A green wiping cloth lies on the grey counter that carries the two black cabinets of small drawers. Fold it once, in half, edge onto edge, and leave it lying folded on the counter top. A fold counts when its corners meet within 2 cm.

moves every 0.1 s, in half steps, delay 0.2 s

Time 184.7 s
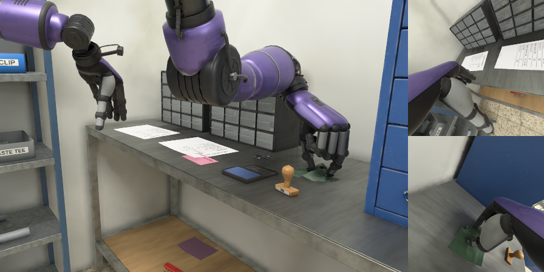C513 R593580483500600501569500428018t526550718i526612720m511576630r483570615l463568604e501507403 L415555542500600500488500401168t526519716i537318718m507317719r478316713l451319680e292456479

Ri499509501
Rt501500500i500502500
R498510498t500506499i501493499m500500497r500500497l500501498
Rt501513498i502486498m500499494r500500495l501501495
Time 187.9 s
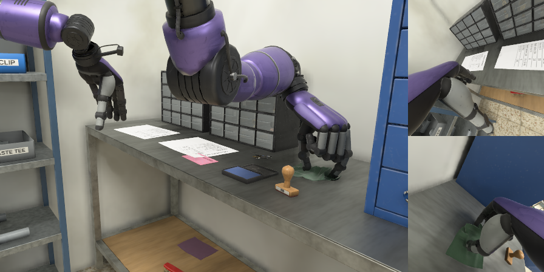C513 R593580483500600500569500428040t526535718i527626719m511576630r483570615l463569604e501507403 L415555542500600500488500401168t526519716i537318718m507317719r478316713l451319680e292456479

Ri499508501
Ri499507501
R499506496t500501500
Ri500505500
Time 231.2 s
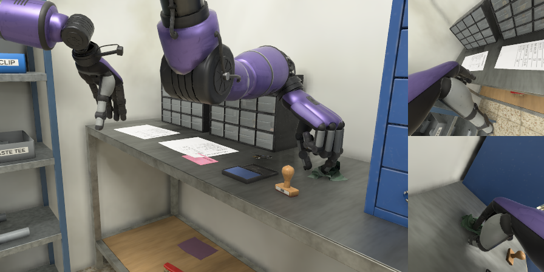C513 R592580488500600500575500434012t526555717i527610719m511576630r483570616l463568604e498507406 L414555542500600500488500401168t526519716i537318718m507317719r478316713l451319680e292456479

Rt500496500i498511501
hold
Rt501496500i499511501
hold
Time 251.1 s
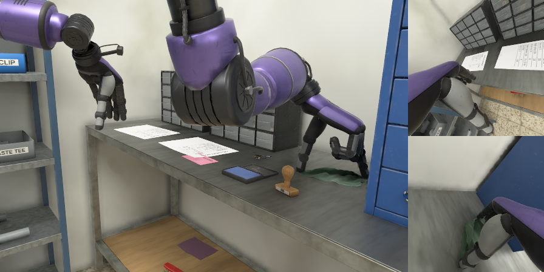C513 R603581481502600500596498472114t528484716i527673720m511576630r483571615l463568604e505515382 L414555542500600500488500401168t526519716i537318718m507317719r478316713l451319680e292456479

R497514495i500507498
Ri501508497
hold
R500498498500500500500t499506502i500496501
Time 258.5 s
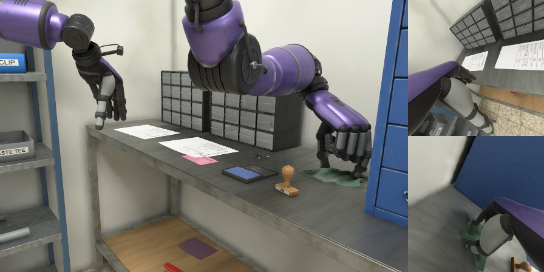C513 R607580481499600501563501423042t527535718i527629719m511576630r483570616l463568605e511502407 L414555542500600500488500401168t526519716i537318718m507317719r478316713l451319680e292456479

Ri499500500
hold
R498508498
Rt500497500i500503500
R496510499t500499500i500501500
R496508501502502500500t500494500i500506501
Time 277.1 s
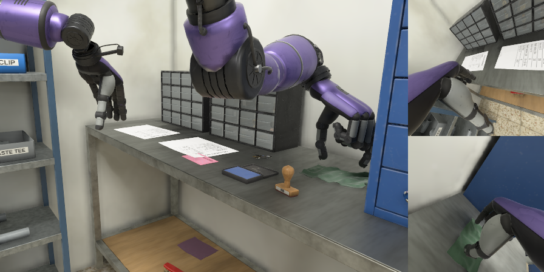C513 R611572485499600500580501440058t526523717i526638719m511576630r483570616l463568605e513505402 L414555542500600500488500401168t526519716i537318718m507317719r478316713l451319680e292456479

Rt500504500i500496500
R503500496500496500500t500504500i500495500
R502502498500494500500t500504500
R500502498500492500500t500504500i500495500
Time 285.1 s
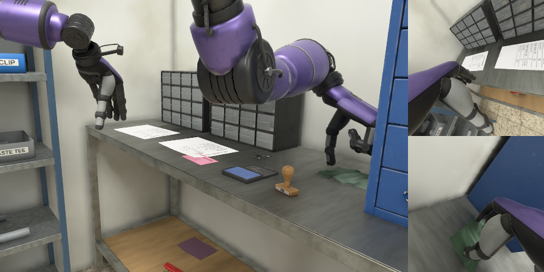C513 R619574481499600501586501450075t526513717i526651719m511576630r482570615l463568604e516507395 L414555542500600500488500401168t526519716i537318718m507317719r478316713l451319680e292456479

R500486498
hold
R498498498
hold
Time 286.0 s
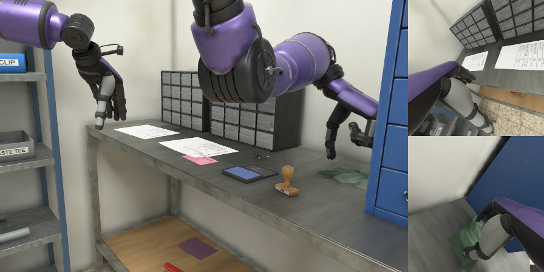C513 R618570481499600501586501450075t526513717i526651719m511577630r482570615l463568604e516506396 L414555542500600500488500401168t526519716i537318718m507317719r478316713l451319680e292456479

R482508487t500505500i500495500
R485512490498502500500t500505500i500495500r500500501
R489516492t500503500i500497500m501500500
R491518495t500509500i500490500m501500496r500500497l500501497
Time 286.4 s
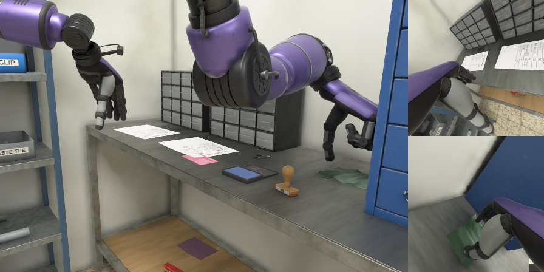C513 R615572479499600501586501450066t526518717i526645719m510576630r482571615l463568604e513509393 L414555542500600500488500401168t526519716i537318718m507317719r478316713l451319680e292456479

R493518495500500500500t500504500i500495500m501500500r500500499l500501500
R495518495t500504500i500496500m500500501r500500501l500500501
R495518495t500502500i500497500m500500501r500500501l500500501
R497516495t500506500i500493500m500500495r500501495l501501496
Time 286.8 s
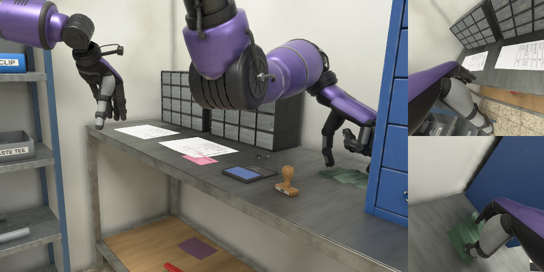C513 R613576478499600500586500449055t526525717i527637719m511576629r483570614l463569603e512509393 L414555542500600500488500401168t526519716i537318718m507317719r478316713l451319680e292456479

R498512498t500501500i500501500m500500501r500500501l501500500
Rt500499500r500500502
hold
hold
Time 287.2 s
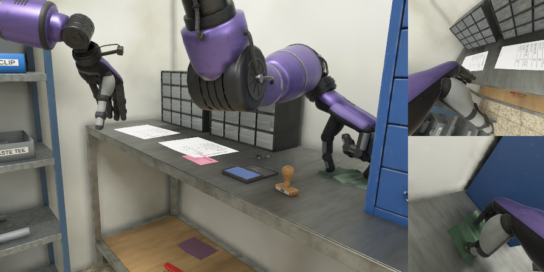C513 R613579478499600500586501449051t526529718i526635719m511576628r483570614l463569603e511509392 L414555542500600500488500401168t526519716i537318718m507317719r478316713l451319680e292456479

hold
R498500498500502500500t500498500i500502500
R498502498
R500502498i500501500
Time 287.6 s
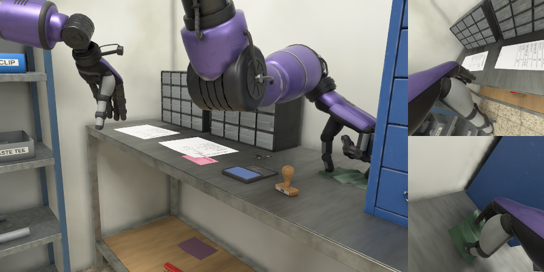C513 R613579478499600500586500449053t526527718i526637719m511576630r483571615l463569604e511509392 L414555542500600500488500401168t526519716i537318718m507317719r478316713l451319680e292456479

R501502496
R500502498
R498504498
R496504497500498500500
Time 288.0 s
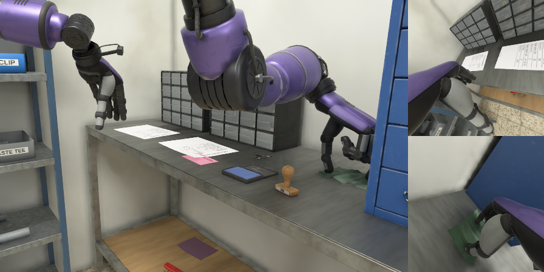C513 R613580478500600500586500448056t526525718i526638719m511576630r483571615l463569604e511509393 L414555542500600500488500401168t526519716i537318718m507317719r478316713l451319680e292456479

R492504499500494500500
R486506502502490500500
R481506503502488500500
R479508503500486500500
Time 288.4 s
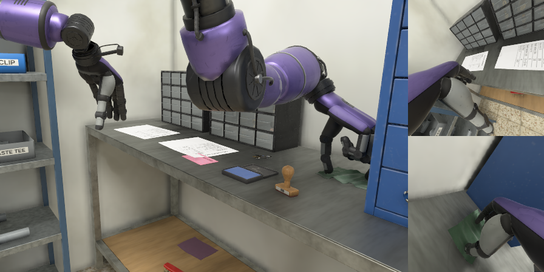C513 R612580478500600500587500451056t526526717i526639719m511576630r483571615l463569604e511510392 L414555542500600500488500401168t526519716i537318718m507317719r478316713l451319680e292456479

R481508503500482502500i500498500
R482508501500482502500
R482508501500480500500
R482508501500478500500t499498500
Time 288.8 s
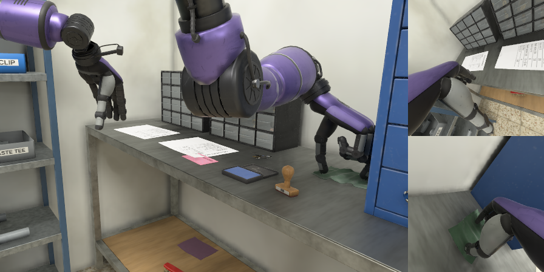C513 R609580480500600500593500462056t527526717i526640719m511576630r483571615l463569604e509512386 L414555542500600500488500401168t526519716i537318718m507317719r478316713l451319680e292456479

R484508500500478502500i500498500
R484508498500478502500t499498501
R484508500502476500500
R484508500502474500500t500498501
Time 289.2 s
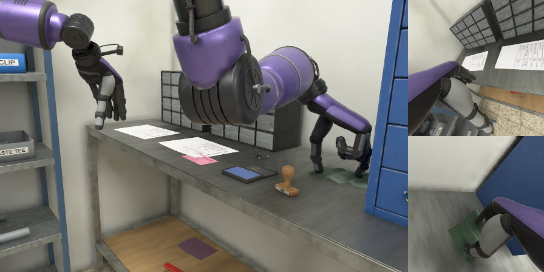C513 R606580480500600499597500478056t526525717i526639719m511576630r483571615l463569604e509515380 L414555542500600500488500401168t526519716i537318718m507317719r478316713l451319680e292456479

R484508498500474500500i501499500
R484508496500474500500t499498500
R486508498502474500500
R488508496502474500500
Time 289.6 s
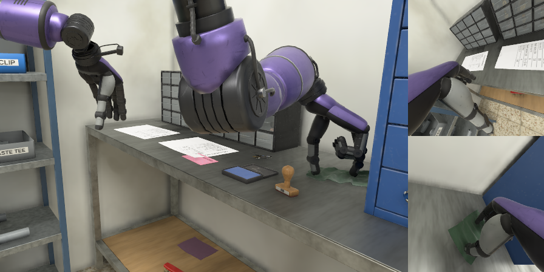C513 R603580481500600499600500496056t527525718i526638719m511576630r483571615l463569604e509516371 L414555542500600500488500401168t526519716i537318718m507317719r478316713l451319680e292456479

R488508496502474500500
R488508496502476500500
R491508495502476500500
R491508495500476500500
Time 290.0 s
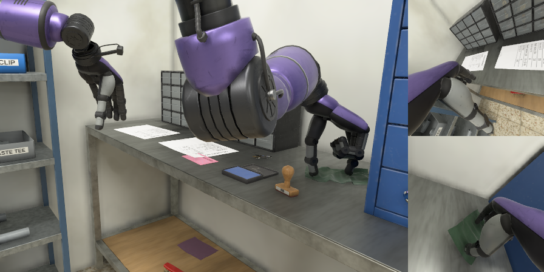C513 R601580481500600500599500513056t526524718i526638719m511576630r483571615l463569604e511517365 L414555542500600500488500401168t526519716i537318718m507317719r478316713l451319680e292456479

R493508495500478500500
R493508495502478500500i500500501
R495508495502480500500t499500500
R495508493502482500500
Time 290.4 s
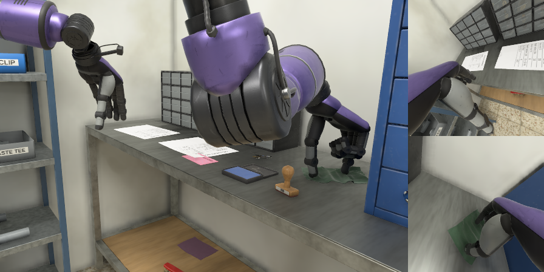C513 R599580481500600499595500532057t526524718i526638719m511576630r483571615l463569604e515517356 L414555542500600500488500401168t526519716i537318718m507317719r478316713l451319680e292456479

R495508495502482502500t500500499
R495508495502484502500
R497508495502486502500
R497508495500488502500t500501500i502499499
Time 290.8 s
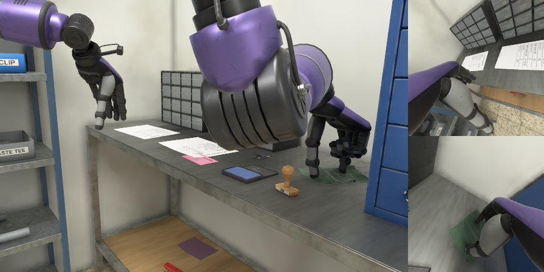C513 R599580481501600499591500542057t526525717i526639720m511576630r483571615l463569604e518516352 L414555542500600500488500401168t526519716i537318718m507317719r478316713l451319680e292456479

R497508495500492502500
hold
Rt500500501
hold
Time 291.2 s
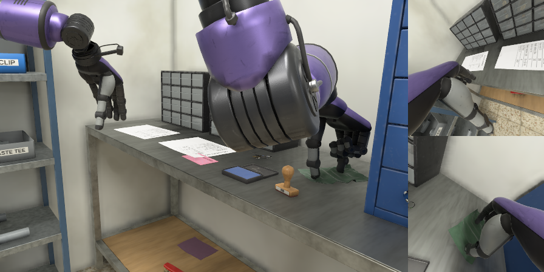C513 R599580481500600500588500548056t526525717i527638719m511576630r483571615l463569604e520515348 L414555542500600500488500401168t526519716i537318718m507317719r478316713l451319680e292456479

R500496498t500498501i500502501
R500494498t499496500i499502500
R499490496t500497500i499502500
R497482495t500499500
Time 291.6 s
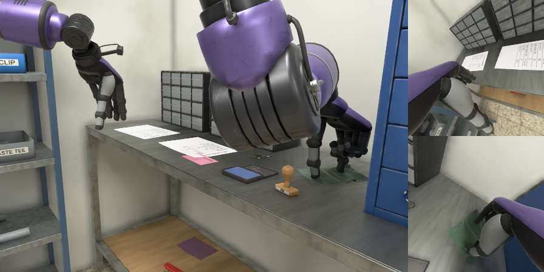C513 R599580481500600500588500548057t526524718i527640720m511576630r483571615l463569604e520515348 L414555542500600500488500401168t526519716i537318718m507317719r478316713l451319680e292456479

R499470496
R500466498
R500468498
R500472498
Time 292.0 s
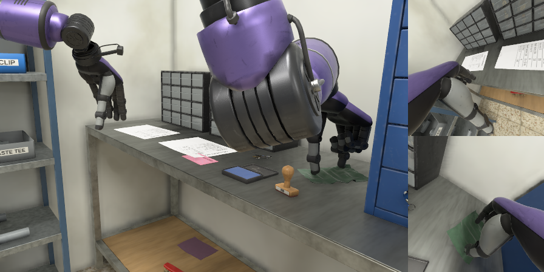C513 R599575481501600500588499548060t526523718i526641719m511576630r483571615l463569604e521515348 L414555542500600500488500401168t526519716i537318718m507317719r478316713l451319680e292456479

R500476498
R500484498
R500492498
hold
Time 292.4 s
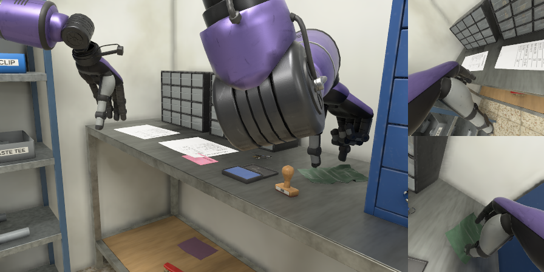C513 R598570481500600500588500548059t526523718i526641719m511576630r483571615l463569604e522514348 L414555542500600500488500401168t526519716i537318718m507317719r478316713l451319680e292456479

hold
R504498499500504502500t500503500i500497500
R510498501500508502500t500505499i500496500m500500499r500500499l500500499
R516498504500514500500t500503500i500497500m499500500r500499500l500499500
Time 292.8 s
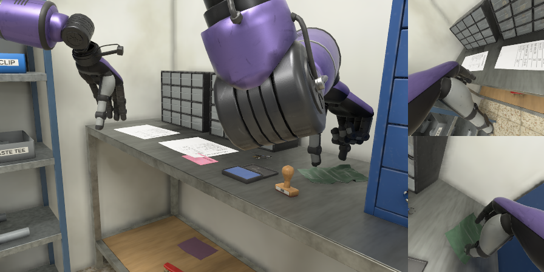C513 R599570481500600500588500548059t526523718i526640719m511576630r483571615l463569604e522514348 L414555542500600500488500401168t526519716i537318718m507317719r478316713l451319680e292456479

R522498505500516500500t500503500i500497500m500500499r500500499l501500500
R522498505500518500500t501510499i501490499m500500496r500501497l501501497
R522498505500518498500t500504500i500495500m500500501r500500501l501500500
R522500505500518498500t500504500i500496500m500500502l500500501
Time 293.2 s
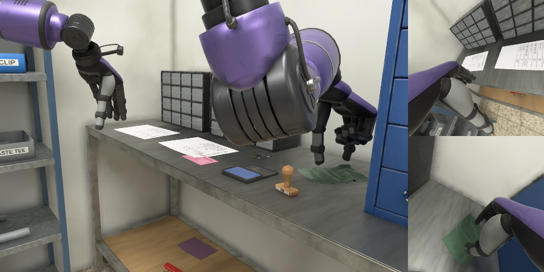C513 R603569482499600500593501537049t527530718i527633719m511577628r483571614l463569603e521514356 L414555542500600500488500401168t526519716i537318718m507317719r478316713l451319680e292456479

R522498505500518498500i500499500m500500502r500500501
R522498505498520500500t500509499i500491499m500500496r500501496l500501497
R522500505498520500500t500506500i500496500m500500501r499500500l500500501
R523500505500518498500t500505500i499497500m500500502r500500502l500499501
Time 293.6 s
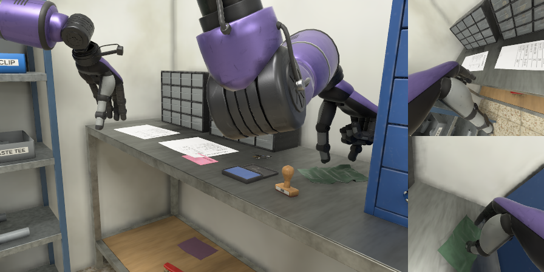C513 R608570484498600500597502523040t526535717i527628719m511576629r483571614l463569603e520514364 L414555542500600500488500401168t526519716i537318718m507317719r478316713l451319680e292456479

R523502505500518498500t500502500m500500502r500500502
R522502505500516498500t500510499i500492499m500500496r500501497l501500497
R520504505500514498500t500506500i500497500m499500500r499500500l501500500
R516506502498510498500i500498501m500500502r500500501
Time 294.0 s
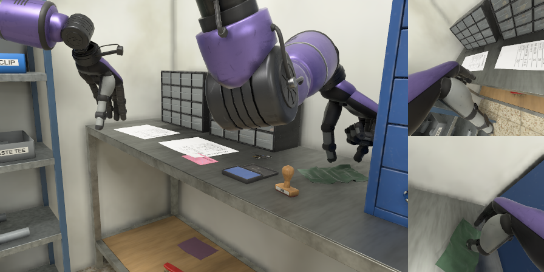C513 R613570485498600501599502511034t527541717i526625719m511576630r483570615l462568604e520513370 L414555542500600500488500401168t526519716i537318718m507317719r478316713l451319680e292456479

R512506502i500499501
R508506501500500498500i500496500
R504504499t500501500i500497499
R501502496t500506499i500494499m500500496r500500497l500501497
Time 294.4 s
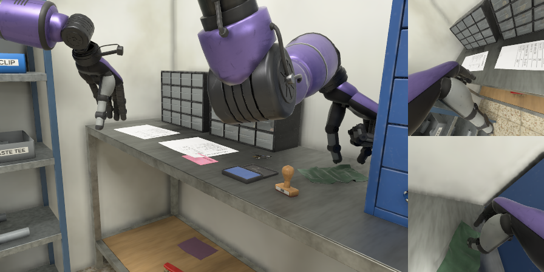C513 R616572486498600500600502506026t526546717i527621720m511576630r483571615l463568604e521511376 L414555542500600500488500401168t526519716i537318718m507317719r478316713l451319680e292456479

Rt500500501i499498500m500501500r500500501l501500500
Rt500502500i500498500m500501500r499500500l501500500
Rt500507499i500493499m500500497r500501497l501501497
R498500498t500498500i499500500m499500501r500500501l500500501
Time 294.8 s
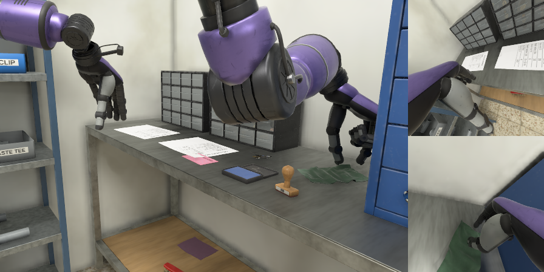C513 R616572486499600500600501506023t526548718i527618719m511576628r483570615l463568603e520512375 L414555542500600500488500401168t526519716i537318718m507317719r478316713l451319680e292456479

R498510498e511490522
R498520498500498500500i499503501e509492519
R501524496500496498500
R501522496500496498500m500500501
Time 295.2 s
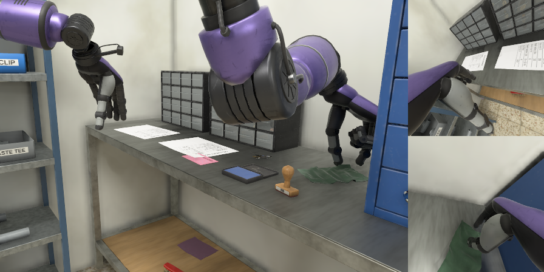C513 R616574486499600500600501506024t526547717i526618719m511576629r483570616l463568604e521512375 L414555542500600500488500401168t526519716i537318718m507317719r478316713l451319680e292456479

R500516498i501499500
R498512498502498500500m499500501
hold
hold
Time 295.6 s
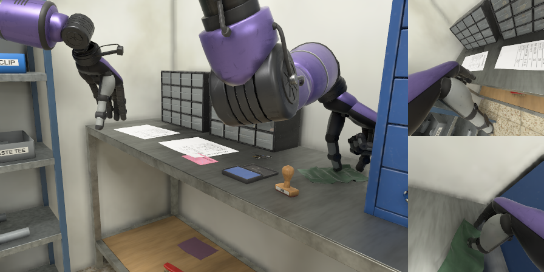C513 R616579486499600500600501509025t526546718i527618720m511576630r483570616l463568604e521512373 L414555542500600500488500401168t526519716i537318718m507317719r478316713l451319680e292456479

hold
hold
R498500498
R500504498
R501508496
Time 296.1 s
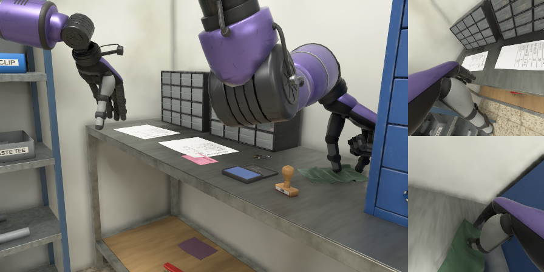C513 R616579486499600500600501509025t526546718i528618720m510576630r483570616l463568604e521512373 L414555542500600500488500401168t526519716i537318718m507317719r478316713l451319680e292456479

R499508496i499499500
R499508496i498500500m501501500
hold
hold
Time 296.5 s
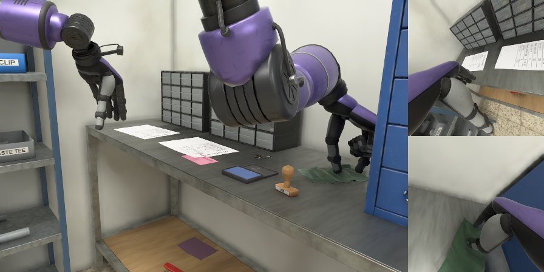C513 R617580486500600501600500509024t526546718i528618720m510576630r483570616l463568604e520512373 L414554542500600500488500401168t526519716i537318718m507317719r478316713l451319680e292456479

R497508495
R497510495t500501500i499499500
Rt500504499i500496499m500500499r500500498l501500499
Rt501507499i501493499m500499494r500500495l501501495
Rt501507499i501492499r500500495
R497510495t501507499i501492499m500500494r500500495l501501496
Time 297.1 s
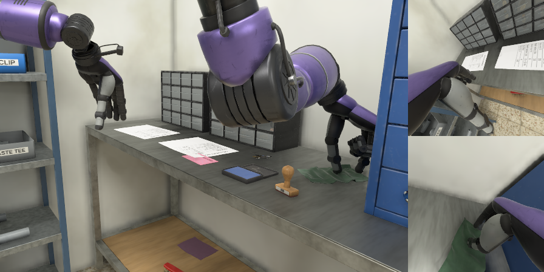C513 R617580486500600501600500509022t526548717i526616719m511576629r483571615l463568604e520512373 L414555542500600500488500401168t526519716i537318718m507317719r478316713l451319680e292456479

R497510495t500508498i500492498m500500494r500500495l501501496
Rt500506499m500500494r500501495l501501496
Rt500503500m500500495r500501495l501501496
Rt500502500i500498500m500500495r499501495l500501496
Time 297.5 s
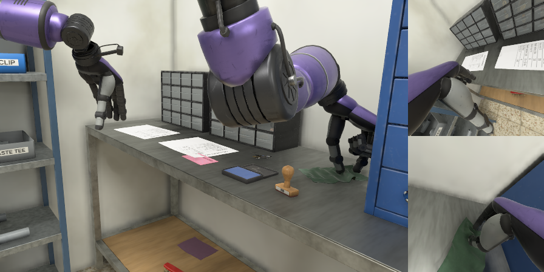C513 R617580486500600501600500509009t527556716i528608718m511576621r483570609l463570598e520512373 L414555542500600500488500401168t526519716i537318718m507317719r478316713l451319680e292456479

Rt500502500i500498500m500500495r499501495l500501496
Rt500503500i500497500m500501495r499501496l500501496
Rr500502497l500501497
Rm500502497r500502498l500502498
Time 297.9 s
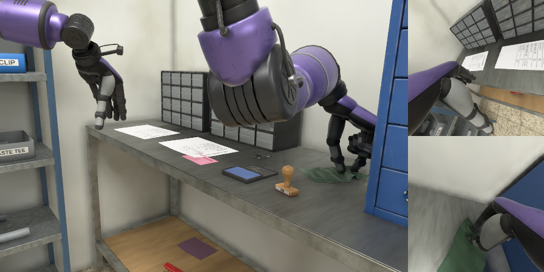C513 R617581486499600501600501509002t527561715i528602717m512576613r483571601l462571592e520512373 L414555542500600500488500401168t526519716i537318718m507317719r478316713l451319680e292456479

Rt500499501i500501501r500502498
Rt499497501i499503501m500501500r499502499l501500500
Rt499496502i499504502m499500503r499501501l501499502
Rm499499506r500500504l501498504
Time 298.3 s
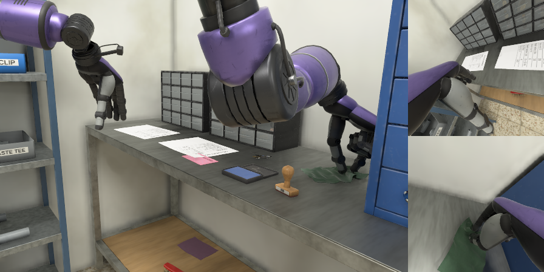C513 R617581486499600501600501509001t527563716i528601717m512578610r483574599l462573589e520512373 L414555542500600500488500401168t526519716i537318718m507317719r478316713l451319680e292456479

Rt499496501m500500503r500499503l501499503
Rt500495501i499504501m500500504r500497504l501499503
Rt500494501i499506501m500501507r500496506l500499503
R499508496t500494501i499507501m499501509r500498512l501496507
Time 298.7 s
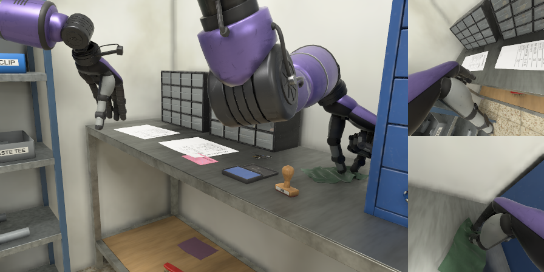C513 R617580486499600501600500509003t527561716i528602718m512578614r483573602l462572593e520512373 L414554542500600500488500401168t526519716i537318718m507317719r478316713l451319680e292456479

Rt500494501i499507501m499501507l501497506
Rt500495501i499507502l501498505
Rt500498501m500498507r500500502l501500505
R499506496t500502500i499501500m500498505r500501500l501501503
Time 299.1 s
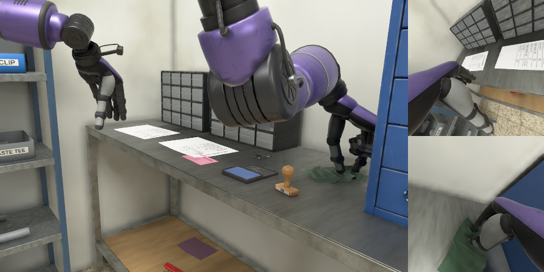C513 R617580486499600501600501509009t526557717i528606718m511578624r483570614l462568600e520512373 L414555542500600500488500401168t526519716i537318718m507317719r478316713l451319680e292456479

R499508496t500507499i500496499m500499498r500501495l501502498
Rt500508498m500499494r500500495l501501495
Rt501507499i501494499m500500494r500500495
Rt501507498i501494498m500500494r500501495l501501496
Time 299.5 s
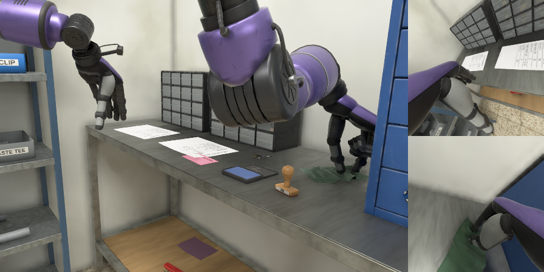C513 R617580486499600501600501509003t526561716i528604718m511576625r483571611l463569600e521512373 L414555542500600500488500401168t526519716i537318718m507317719r478316713l451319680e292456479

Rt501507498i501493498m500500495r500501495l501501496
Rt500507498m500500495r500501495l501501496
R499506496i500498500m500500495r499501495l500501496
Rt500502500m500500495r499501495l500501496
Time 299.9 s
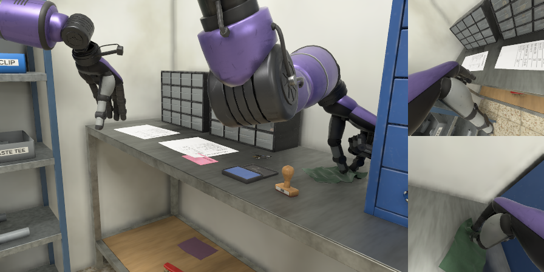C513 R616581486499600500600501509000t527569714i529596716m511577619r483571606l463570596e520512373 L414555542500600500488500401168t526519716i537318718m507317719r478316713l451319680e292456479

R499506496t500503500i500498500m500501495r499501495l500501496
Rm500501496r500502497l500501497
Rt500504499i500497499m500502497r500502498l500501498
Rm500501498r499503498l500501499
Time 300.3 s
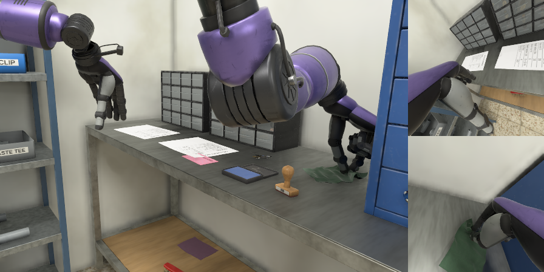C513 R616581486499600501600501509000t527570715i529596716m511578612r483572599l462572590e520512373 L414554542500600500488500401168t526519716i537318718m507317719r478316713l451319680e292456479

Rt500506499i500495499
Rt501511497i502490497
Rt501513496i502488496
Rt501514495i502487495
hold
hold
R499506496
hold
R499508496t501514495
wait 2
R499500496
R499502496
hold
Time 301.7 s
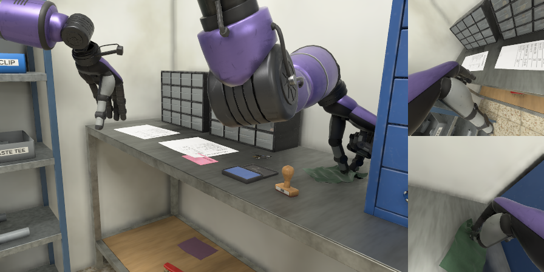C513 R616581486499600500600501509000t527571715i529595717m512579610r482575598l461573589e520512373 L414555542500600500488500401168t526519716i537318718m507317719r478316713l451319680e292456479

R498500498
R498498498
R500496498
R501494496
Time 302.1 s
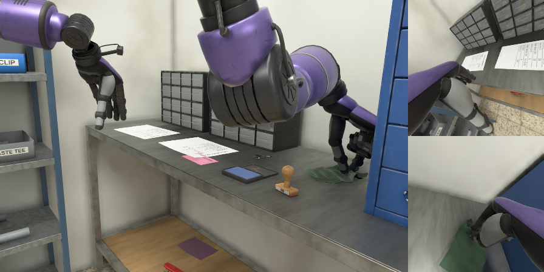C513 R616581486499600500600501509000t527571715i529595717m512579610r482575598l461573589e520512373 L414555542500600500488500401168t526519716i537318718m507317719r478316713l451319680e292456479

R499490496
R498488498
R500488498
R500484498
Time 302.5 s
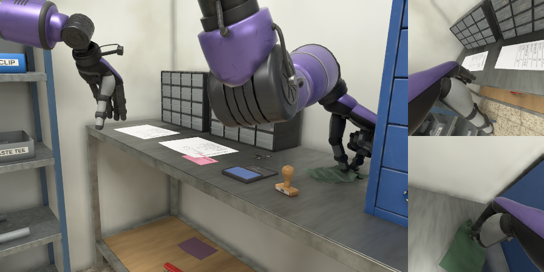C513 R616579486499600500600501509000t527571715i529595717m512579610r482575598l461573589e520512373 L414555542500600500488500401168t526519716i537318718m507317719r478316713l451319680e292456479

R500480498
R498478498
R496478497
R496472497
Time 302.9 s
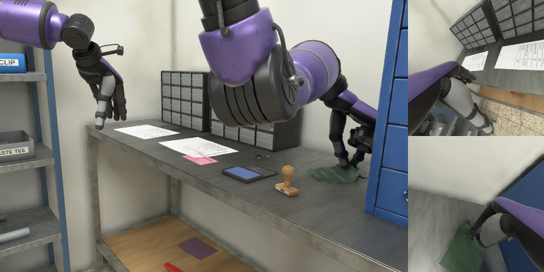C513 R616575486499600501600500509000t527571715i529595717m512579610r482575598l461573589e521512373 L414555542500600500488500401168t526519716i537318718m507317719r478316713l451319680e292456480

R498462500
R498450500499500496500
R498442500499500492500
R498438500500500488500
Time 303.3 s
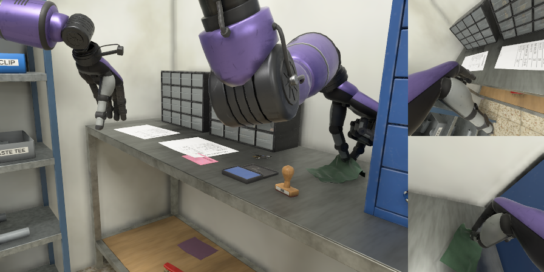C513 R616568486501600501600499509000t527571715i529595717m512579610r482575598l461573589e521512373 L415555542500600500488500401168t526519716i537318718m507317719r478316713l451319680e292456479

R500440500500500486500
R504442501500498486500e513490520
R508442501500498486500e517488523
R510446501500500488500e514488526
